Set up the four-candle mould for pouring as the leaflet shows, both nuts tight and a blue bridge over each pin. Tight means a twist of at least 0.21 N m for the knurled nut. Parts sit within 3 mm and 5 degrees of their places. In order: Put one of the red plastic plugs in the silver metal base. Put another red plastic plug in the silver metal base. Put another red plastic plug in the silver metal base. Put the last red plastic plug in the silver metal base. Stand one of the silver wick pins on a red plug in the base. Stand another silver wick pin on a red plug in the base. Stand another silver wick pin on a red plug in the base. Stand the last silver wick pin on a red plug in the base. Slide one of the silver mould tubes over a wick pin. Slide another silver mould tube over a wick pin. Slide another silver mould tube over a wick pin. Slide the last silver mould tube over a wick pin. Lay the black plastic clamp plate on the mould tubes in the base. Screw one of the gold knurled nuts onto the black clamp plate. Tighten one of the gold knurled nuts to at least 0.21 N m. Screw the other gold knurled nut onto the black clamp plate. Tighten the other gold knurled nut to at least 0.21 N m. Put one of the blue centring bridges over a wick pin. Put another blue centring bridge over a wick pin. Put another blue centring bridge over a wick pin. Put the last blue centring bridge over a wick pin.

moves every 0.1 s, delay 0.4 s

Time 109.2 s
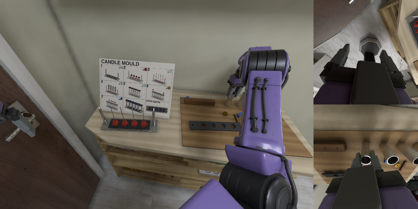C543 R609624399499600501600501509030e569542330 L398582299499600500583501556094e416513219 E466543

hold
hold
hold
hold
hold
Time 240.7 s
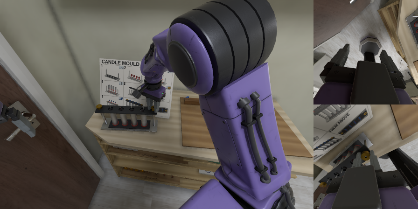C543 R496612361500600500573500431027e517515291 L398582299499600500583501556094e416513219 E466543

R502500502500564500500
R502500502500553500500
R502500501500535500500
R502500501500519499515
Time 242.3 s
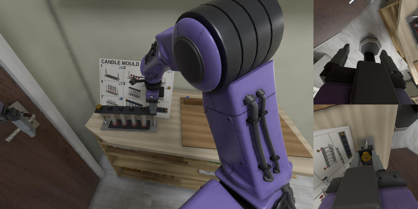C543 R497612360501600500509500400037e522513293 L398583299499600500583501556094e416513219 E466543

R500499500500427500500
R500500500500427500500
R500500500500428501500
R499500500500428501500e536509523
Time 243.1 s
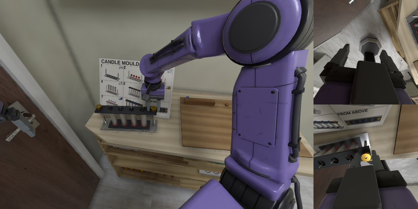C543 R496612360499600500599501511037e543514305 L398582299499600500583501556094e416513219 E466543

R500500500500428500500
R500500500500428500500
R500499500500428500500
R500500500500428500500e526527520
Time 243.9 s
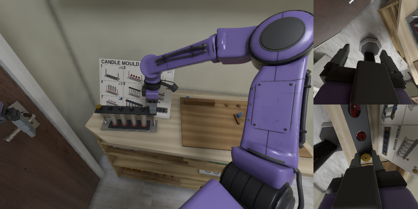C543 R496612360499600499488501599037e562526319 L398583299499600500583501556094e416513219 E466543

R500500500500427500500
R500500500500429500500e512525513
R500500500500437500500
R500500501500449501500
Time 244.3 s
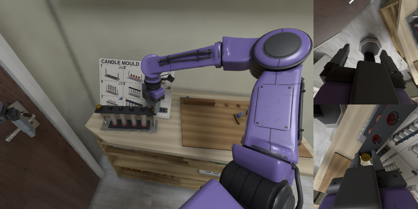C543 R496612359500600498421501562037e569534324 L398582299499600500583501556094e416513219 E466543

R500500501500467501500
hold
hold
hold
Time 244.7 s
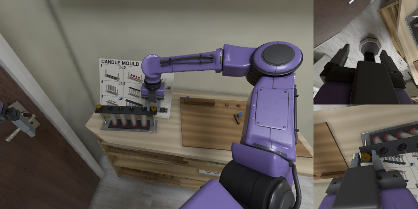C543 R497612360501600499400501492037e572541328 L398582299499600500583501556094e416513219 E466543

hold
hold
R500500500500512500464
R500500500500526499500
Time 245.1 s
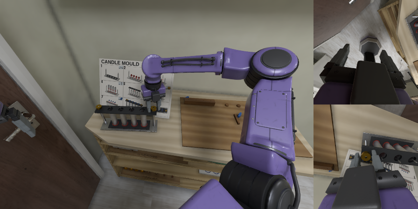C543 R497612360500600499404500471037e573543328 L398583299499600500583501556094e416513219 E466543

R501499500500544499500
R501500499500557499500e493483492
R500500499500566499500
R500500499500570499500
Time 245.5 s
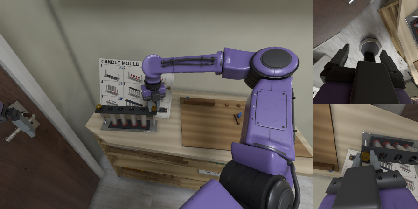C543 R496612360500600499402500480027e572542328 L398583299499600500583501556094e416513219 E466543

R500499499500572499500
R500499499500573499500e483474485
R499499499500573499500
R499499499500573499500
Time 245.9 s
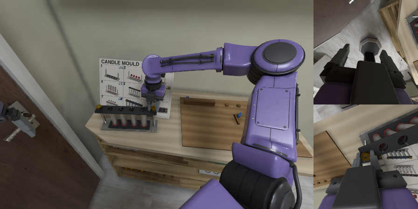C543 R496612360500600499410500544027e569536325 L398582299499600500583501556094e416513219 E466543

R499499500500573500500
R499499500500573500500e475476481
R499500500499573500500
R499500501499572500500
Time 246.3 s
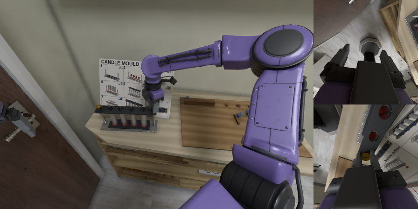C543 R496612360499600499468501595027e564527320 L398582299499600500583501556094e415513219 E466543

R499500501500572500500
R499499501500573500500
R499499502500573500500e467485478
R499499502500573500500
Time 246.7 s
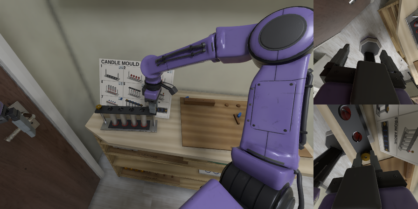C543 R496612360499600500546501589027e556520314 L398583299499600500583501556094e416513219 E466543

R500499502500572500500
R500499502500572499500
R500499502500572499500
R500499502500573499500e465497479
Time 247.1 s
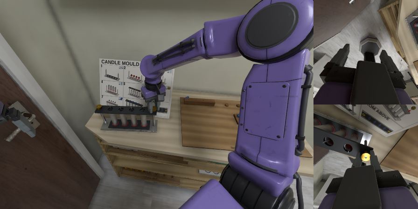C543 R496612360499600500595501530027e545514307 L398583299499600500583501556094e416513219 E466543

R500499502501573499500
R500499502501573499500
R500499502500572499500
R501499502500572499500
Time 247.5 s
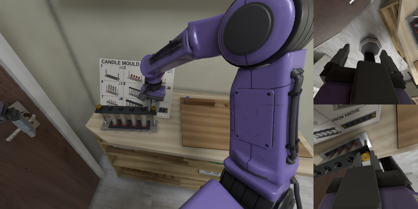C543 R496612360499600500588501453027e534512300 L398583299499600500583501556094e416513219 E466543

R501499501500572499500
R501499501500571499500
R501499501500563499500
R501499500500551499500
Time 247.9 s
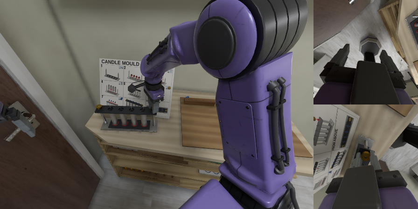C543 R496612360500600500529500404027e524513294 L398582299499600500583501556094e416513219 E466543

R501499500500533499500
R501499500500515499515
R501499500500494499509
R501499500500476499500
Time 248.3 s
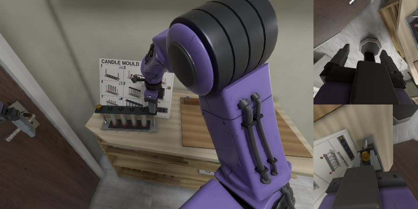C543 R497612360500600500459500409027e515515289 L398582299499600500583501556094e416513219 E466543

R500500500500457500500
R500500500500443500500
R500500500500434500500
R500500499500430500500
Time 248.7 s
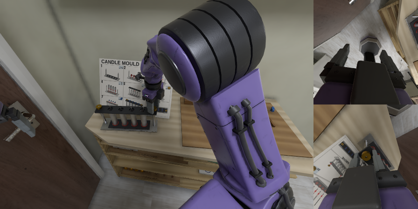C543 R497612360501600500455501411036e514516289 L398582299499600500583501556094e416513219 E466543

R500500499500428500500e534494518
R500500500500427500500
R500500500500427500500
R501500500500428500500
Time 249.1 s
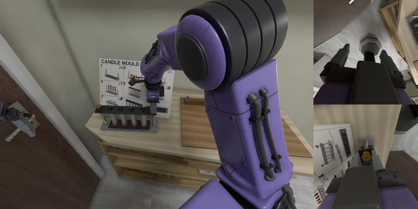C543 R497612360501600501519500402036e522513293 L398582299499600500583501556094e416513219 E466543

R500500500500428500500
R500500500500428500500
R500499500500427500500
R500499500500427500500e538510524
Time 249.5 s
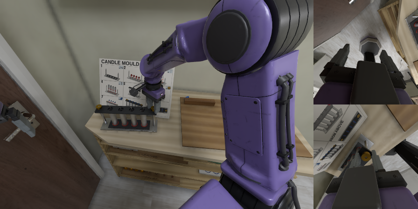C543 R496612360500600501583500445036e533512299 L398582299499600500583501556094e416513219 E466543

R500500500500428500500
R500500500500428500500
R500500501500428500500
R500499500500428500500
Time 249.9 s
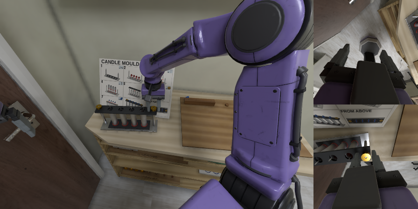C543 R496612360499600501598500521036e543514305 L398582299499600500583501556094e416513219 E466543

R500500500500428500500e531522523
R500500500500428500500
R500500501500428500500
R500500501500428500500
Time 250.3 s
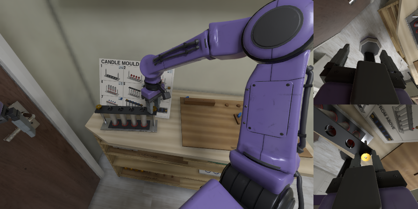C543 R496612360499600500554501584036e554519312 L398582299499600500583501556094e416513219 E466543

R500500500500428500500e523527519
R500500500500428500500
R501500500500428500500
R501500501500428501500
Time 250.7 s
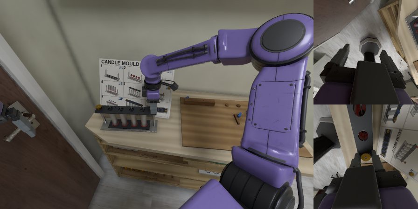C543 R496612360499600499478501598036e563526319 L398583299499600500583501556094e416513219 E466543

R500500500500428501500
R500500500500429500500e512525512
R500500500500437500500
R500500500500449500500
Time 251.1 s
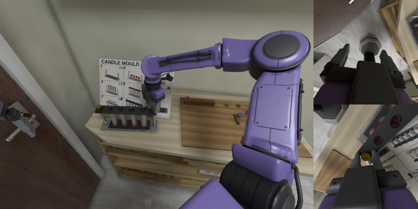C543 R496612360500600499415501553036e569534324 L398583299499600500583501556094e416513219 E466543

R500500500500467500500
hold
R500500500500493500500
hold
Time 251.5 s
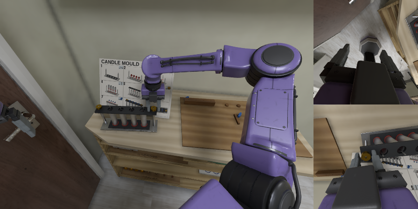C543 R497612360501600499401501485036e572541328 L398582299499600500583501556094e416513219 E466543

R500500500
hold
R500500500500502500464
R500500500500512500500
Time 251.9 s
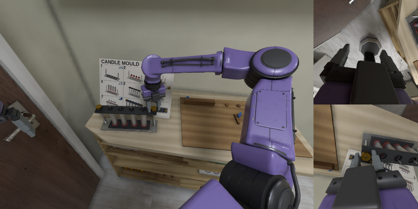C543 R497612360501600499405501470036e572542328 L398582299499600500583501556094e416513219 E466543

R500499500500526500500
R500499500500543500500e495488495
R500499500500557500500
R500499500500566500500
R500499500500571500500
